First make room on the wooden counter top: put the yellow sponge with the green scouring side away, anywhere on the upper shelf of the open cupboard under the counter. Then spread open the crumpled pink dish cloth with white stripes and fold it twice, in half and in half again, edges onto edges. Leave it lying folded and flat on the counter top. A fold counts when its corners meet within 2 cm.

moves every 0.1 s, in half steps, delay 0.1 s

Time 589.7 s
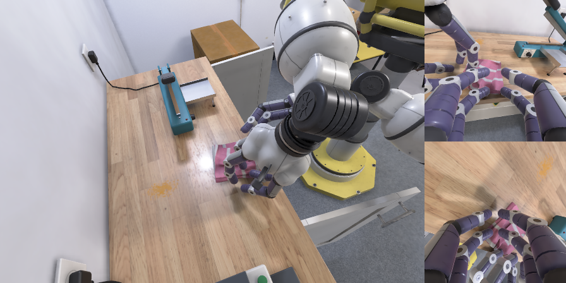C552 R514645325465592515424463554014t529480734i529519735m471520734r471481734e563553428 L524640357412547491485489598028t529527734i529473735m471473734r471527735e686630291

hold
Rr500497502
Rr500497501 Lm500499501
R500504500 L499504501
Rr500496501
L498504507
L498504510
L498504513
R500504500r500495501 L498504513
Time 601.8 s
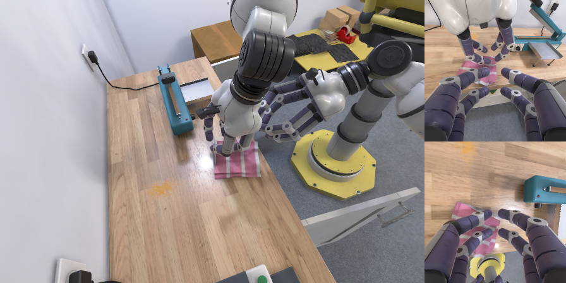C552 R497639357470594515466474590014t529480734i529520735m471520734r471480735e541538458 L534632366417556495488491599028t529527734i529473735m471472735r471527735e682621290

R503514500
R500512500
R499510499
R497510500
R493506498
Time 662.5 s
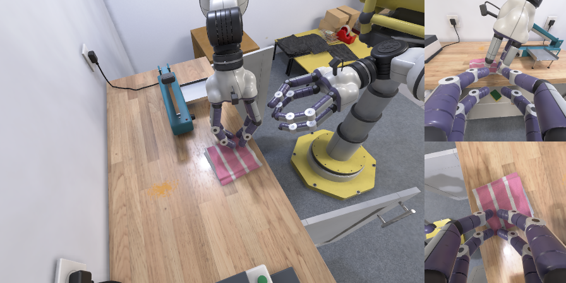C552 R510644362506594466400504493008t529483734i529516734m471517734r471484734e517552508 L547630372410537479477500597030t529528734i529472735m471472735r471528735e674568288

R501506501m500499501r500499500
hold
Rm500499501
hold
R500506500502500493500
R499506501502498484500
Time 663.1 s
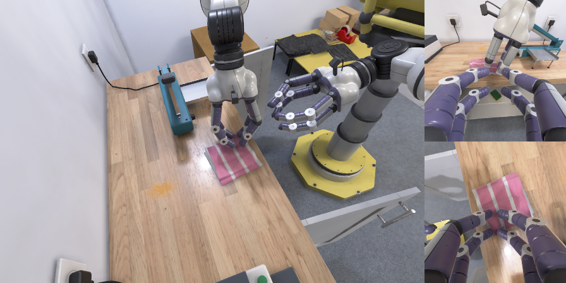C552 R510644362506594465400504494009t529483734i529517734m471516735r471483735e517552508 L547630373410537479477500597030t529528734i529472735m471472735r471528735e674568288

R494504500499496476500
R493504501499496470500
R492504500501496472500m500501500
R493504498501496475500
R496502498499498482500
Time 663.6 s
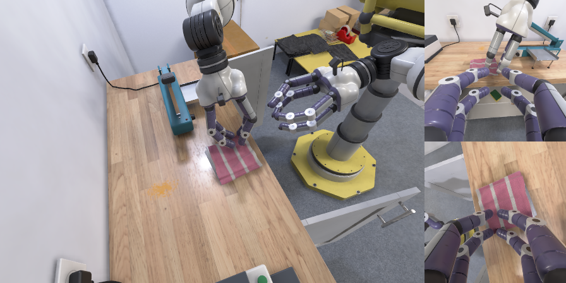C552 R509643363524591467403523491009t529483734i529517734m471515734r471483735e516560505 L547630373410537479477500597030t529528734i529472735m471472735r471528735e674568289

Rm500502501
Rm500503501
hold
Rm500503501
R500494500500500503500
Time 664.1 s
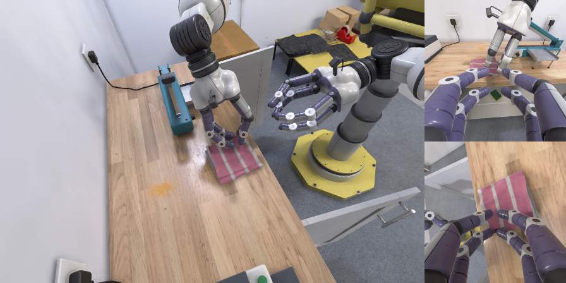C552 R509643363532589467405530490009t529483734i529517734m471515734r471483735e516563503 L547630372410537479477500597030t529528734i529472735m471472735r471528735e674568288

R501484499500502508500m500504502
R497474494499510517500
R489470491502520523500m500499500
R483470488502524526500
R481472485502526526500m500498499
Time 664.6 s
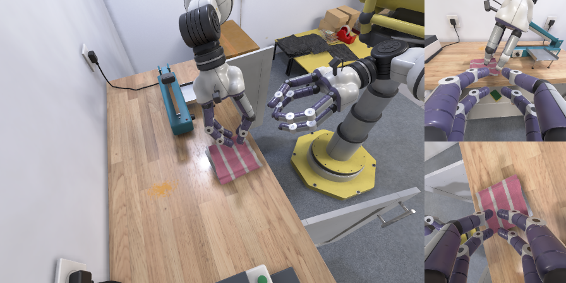C552 R507639362520592466402520497009t529483734i529517734m471518736r471483735e517556505 L547630373410537479477500597030t529528734i529472735m471472735r471528735e674568288

R481474488501526524500e516438493
R483476488501522521500
R489484491501514516500
R494494497501506507500
hold
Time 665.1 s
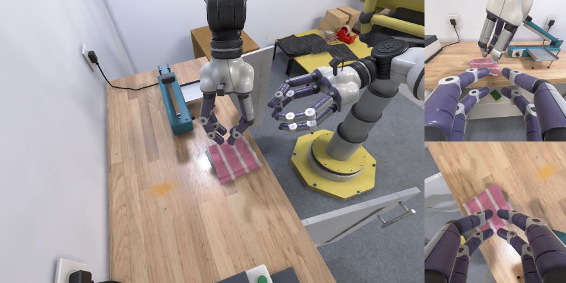C552 R502633358495594466402501517009t529483734i529517734m471517735r471483735e520543504 L547629372410537479477500597030t529528734i529472735m471472735r471528735e674568288

hold
R493500498504510502500t500497500i500503500m500503500r500497500 L483502497497500497500
R485502495507522504500 L465504495492502494500
R479502495510530507500r500498500 L452504493489502491500
R477504496513532507500 L449504493489504491500
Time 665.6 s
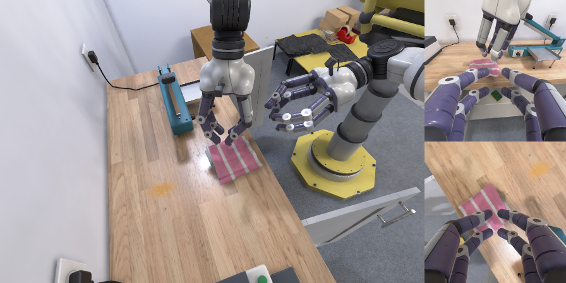C552 R500633358490595469403499526013t529481734i529519734m471519735r471481735e522541501 L543630372410538478478503597030t529528734i529472735m471472735r471528735e673567290

R478500494513532507500 L448504494489504491500e478472523
R475502494512532510500 L448506491489504491500
R475502496512534510500 L446504493489504491500
R477502496512534510500 L449506493489504491500
R478502494511534509500 L449504493489504491500
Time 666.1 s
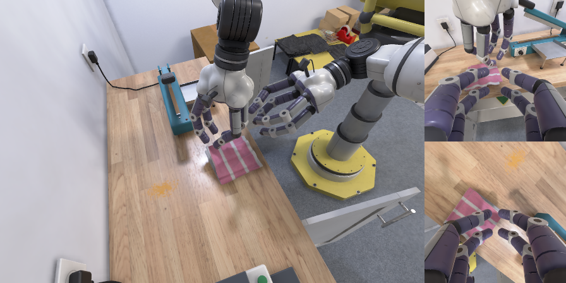C552 R493634358477596484416489553015t529480734i529520734m471519735r471480735e527535487 L529632370413543476481515597030t529528734i529472735m471472735r471528735e666561297

R478502494511532509500e535488429 L449504493489504491500
R479504495512532510500e536492430 L454504492489504491500
R486504497511534512500 L461508493490504493500
R492508500508534512500 L469508493493504496500
R497512503507532513500 L478510494496504496500
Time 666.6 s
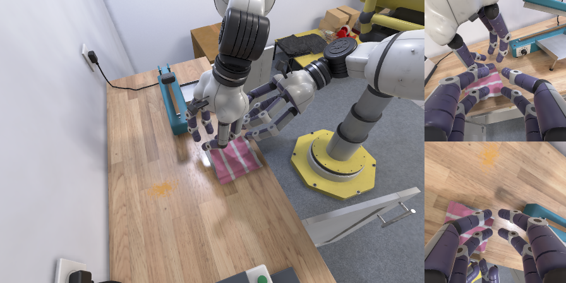C552 R487635357469595502437478574015t529480734i529520734m471519735r471480735e535534470 L516633368416547474485527595030t529528734i529472735m471472735r471528735e659557305

R501514504504532513500 L482512492496504496500
R505514506504532513500 L483512494496504496500e496494507
R504514504504526510500 L487516498497504497500e494496508
R503514503504518507500 L492518497497502497500
R501512501503510503500 L496520498
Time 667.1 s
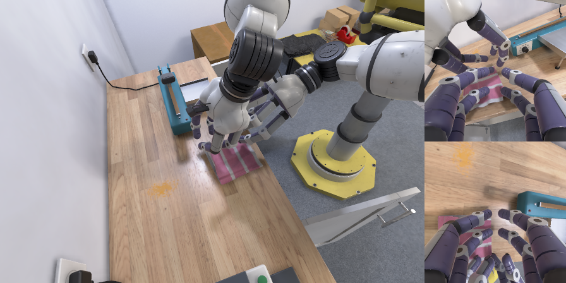C552 R486638359463592515464470588015t529480734i529520734m471519735r471480735e541536459 L511637367417549474489531594030t529528734i529472735m471472735r471528735e657556307

R500510500 L499516499
L500508500
hold
R500500500
Lr500501500
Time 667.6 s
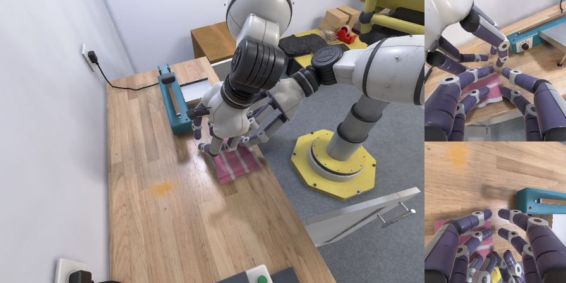C552 R487640360463591518468469589015t529480734i529520734m471519735r471480735e542537457 L511640366417550474490532594030t529528734i529472735m471472735r471527735e656558308

hold
R500506500
R500512500
R500516500 Lr500502500
R499516499
R496510498
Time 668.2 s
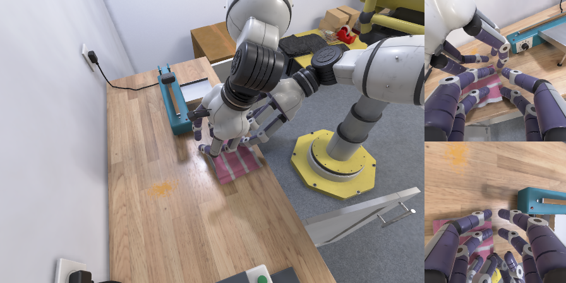C552 R486642360463591518468469589015t529480734i529520734m471519735r471480735e542538457 L511640366417550474490532594030t529528734i529472735m471472735r471527734e657558308

R490504498
R490502498 Lr500502501
R490502498
R490502498r500498501 Lr500503501
R490502498
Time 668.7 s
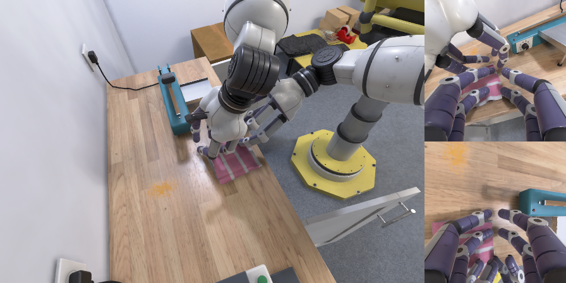C552 R485643359463591518468469589015t529480734i529520734m471519735r471482734e542540456 L511640366417550474490532594030t529528734i529472735m471472735r471527734e656558308

Lr500503501
Rr500497501
Lr500503502
Rr500496501
R497500500
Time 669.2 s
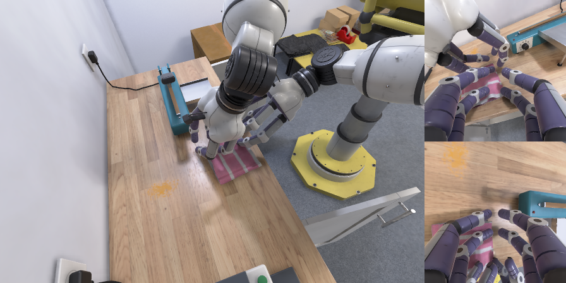C552 R484643359463591518468469589015t529480734i529520734m471519735r471482734e542541455 L511640366417550474490532594030t529528734i529472735m471472735r471527735e657558308

R499490499 Lr500504501
R499480499
R497472500499498499500 L500498500
R496470501497494497500r500501500 L500494500
R491470503495488491500r500502500 L500484503
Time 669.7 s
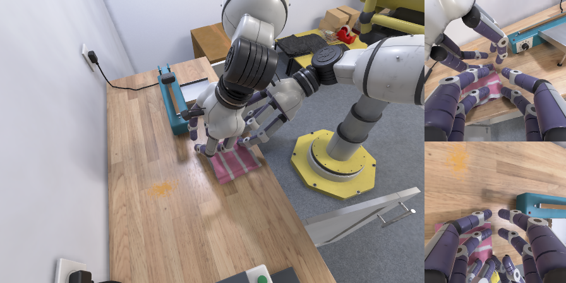C552 R483639359463591517467470589015t529480734i529520734m471519735r471478735e542539456 L511640366417550474490532594030t529528734i529472735m471472735r471529735e657557308

R491470503492484488500 L503478503r500501500
R494474505489478488500 L513478505503500503500r500498499
R501478504485472490500e468478568 L524484505505498506500
R507484504483470491500 L531488504510496507500r500498499
R510486505483468491500 L532490505510496507500
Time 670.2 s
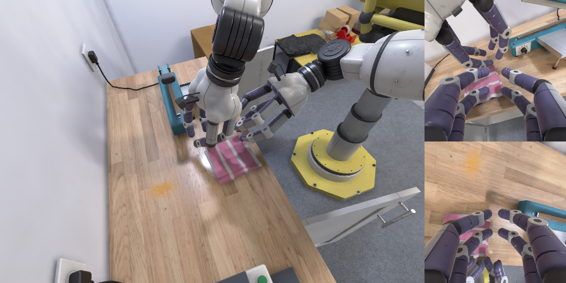C552 R483632359469595502447481583015t529480734i529520734m471519735r471480735e536534468 L514635367416548475489529595030t529528734i529472735m471472735r471529735e659556306

R510488505483468491500 L534490504507496507500r500499500
R510488505483468491500 L535492505507496507500
R511488506483468491500 L538492505510496507500
R513490507486468491500 L541492505510496507500e518508481
R515492510487466493500 L542494507510496507500e518508481
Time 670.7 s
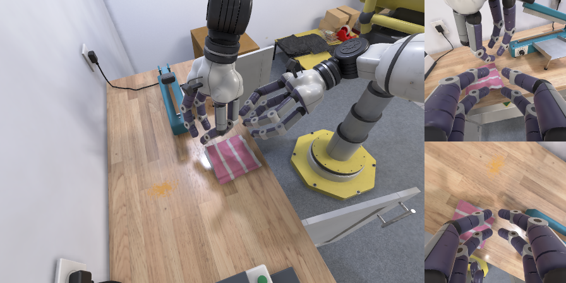C552 R486628359477595481424495565015t529480734i529520734m471519735r471480735e528534489 L524632369414545477484519597030t529528734i529472735m471472735r471528735e664559299

R515494513492466494500 L548496507511496509500e519514479
R518494516493464496500 L554496507511496509500e523524472
R521496516496464498500 L556498507511496509500e523526472
R521498519497464500500 L556498507511496509500e523522475
R519498518499466499500 L555500509511494509500
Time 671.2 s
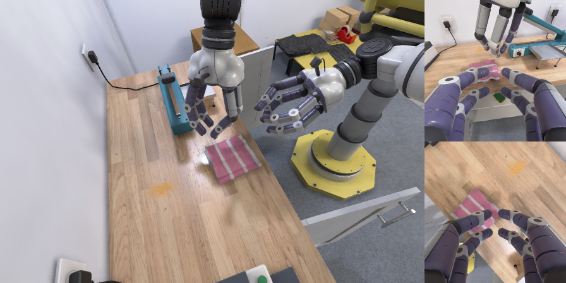C552 R491627362486594469407499537015t529480734i529520734m471519735r471480735e522537503 L538630371411540479480508598030t529528734i529472735m471472735r471528735e670563292

R517500515499472496500 L547500506510496507500
R511500512500480497500 L534498504507496504500
R505500506500490497500 L518500502504498502500
R501500501 L506500503501498501500
hold
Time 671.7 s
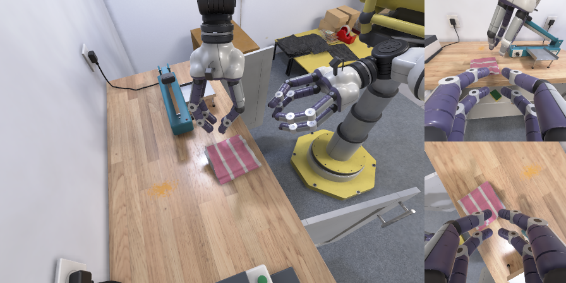C552 R495626365494594466402500518015t529480734i529520734m471519735r471480735e520541510 L547629372410537479477500597030t529528734i529472735m471472735r471528735e675568288

R500502500500500500500
L500500500
Rt500504501i500496501m500496500r500504500
R504502499499508499500t500505498i500492497m500490496r500510496
R508506500497518494500t500503500i500496500m500497500r500503500
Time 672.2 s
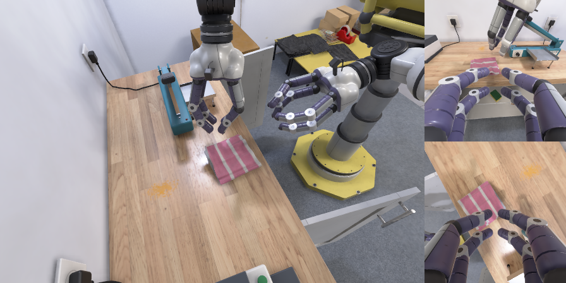C552 R495626365494594466402500519011t529482735i529518735m471518735r471482735e520542510 L547630372410537479477500597030t529528734i529472735m471472735r471528735e674568288

R511508500496526493500t500507497i500491496m500491496r500509496e503490509
R513510502493530493500t500498501i500502501m500503501r500497501e502486511
R514510500493530493500t500498501m500503501r500497501
R514512503495532491500t500497502i500504502m500504502r500496502
R514512500495532491500
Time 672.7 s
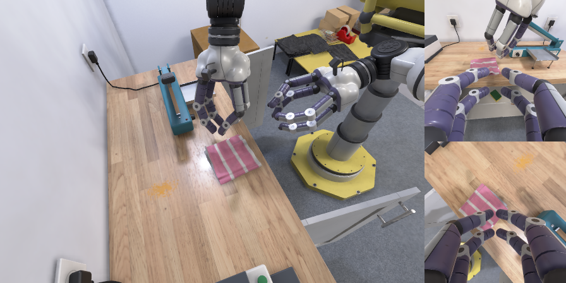C552 R498629365491593463410508543006t529484734i529515734m471515734r471485734e520539512 L547630372410537479477500597030t529528734i529472735m471472735r471528735e674568288

R516512502493532490500
R516510502493532490500
R514510503495532491500
R514512500493532493500e506486503
R516512499493532493500e506484500
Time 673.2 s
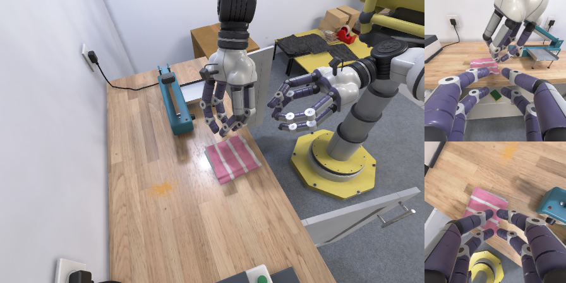C552 R502632365486591462429518568007t529484735i529516734m471516734r471484734e521537514 L547630372410537479477500597030t529528734i529472735m471472735r471528735e674568288

R516512502495532491500e506486500
R513512502493530493500e504488499
R513520505493530493500
R514522503493530496500
R513526505494526497500
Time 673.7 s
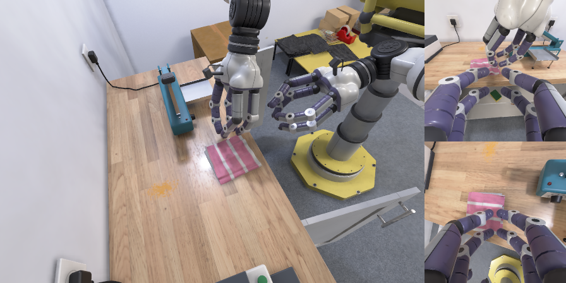C552 R505636366481590460454527584007t529484735i529516734m471516734r471484734e522534514 L547630372410537479477500597030t529528734i529472735m471472735r471528735e674568288

R511526503494520497500
R507522502497512497500
R501520501500506500500
R500516500500502500500
R501516501
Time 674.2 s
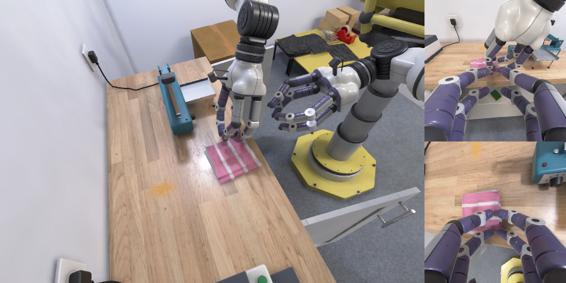C552 R507642366476589461466530589007t529484735i529516734m471516734r471484734e522534513 L547630372410537479477500597030t529528734i529472735m471472735r471528735e674568288

hold
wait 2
Rm500502501
hold
R502502496
R502502493
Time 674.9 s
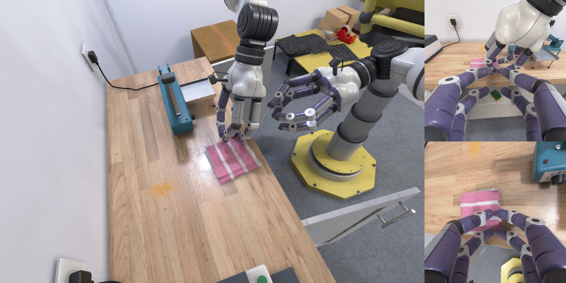C552 R507643366477589461466531589007t529484735i529516734m471515734r471484734e522535512 L547630372410537479477500597030t529528734i529472735m471472735r471528735e674568288

R502502493497500500500m500502501
R502502493m500503501
hold
hold
R499502499
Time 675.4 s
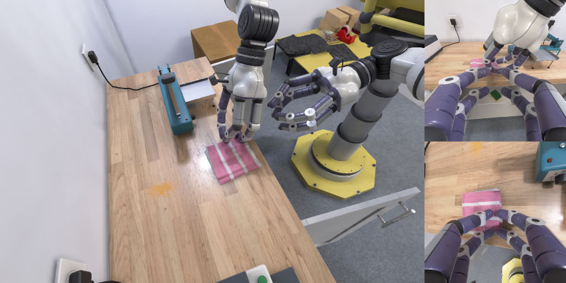C552 R507643365477589460466532589007t529484735i529516734m471515734r471484734e522535512 L547630372410537479477500597030t529528734i529472735m471472735r471528735e674568289

Rm500503502
R500502500499500499500
R499502501493498498500e498502516
R497504503489498497500
R497504506485498495500
R498502507482496495500
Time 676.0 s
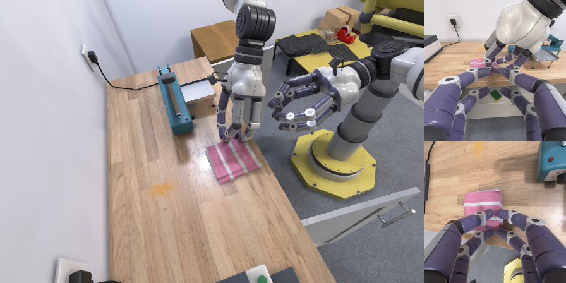C552 R507643365479587455466537587007t529484735i529516734m471515735r471484734e521536514 L547630372410537479477500597030t529528734i529472735m471472735r471528735e674568288

R498502507483496497500
R498502504489498497500
hold
Rm500503501
hold
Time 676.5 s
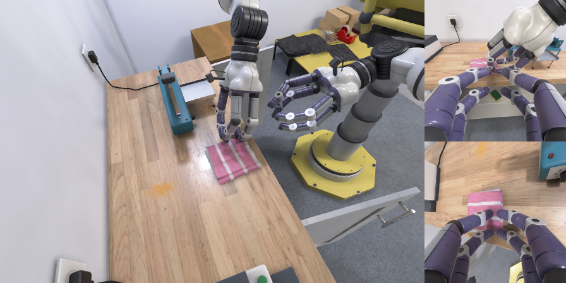C552 R507643365482583447466546582007t529484735i529516734m471516735r471484734e519540523 L547630372410537479477500597030t529528734i529472735m471472735r471528735e674568288

hold
R500502497504500502500
R500502494510502505500
R503502492517504506500
R502502490522504506500m500504501
R503502489524504508500
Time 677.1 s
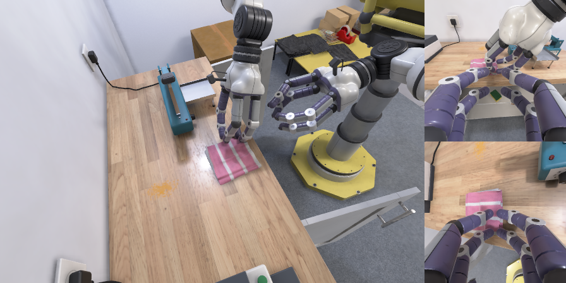C552 R508643365480586454466538586007t529484735i529516734m471515734r471484734e520538518 L547630372410537479477500597030t529528734i529472735m471472735r471528735e674568289

R503502489524504508500
R503504492521504508500
R502504493518504508500
R502504493515504505500m500504502
R500504494513502505500
